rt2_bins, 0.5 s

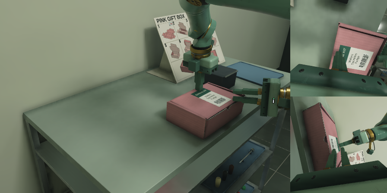R 370 9 918, 92 37 -13, 14 0 99, 15. L 503 28 909, 0 -11 -99, -100 0 0, 0. Base. Camera 42 743 1290, 64 -62 -45, -70 -72 1

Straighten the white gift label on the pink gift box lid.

0 133 75 144 128 129 130 180 119 129 131 133 128 128 255 128 128 128
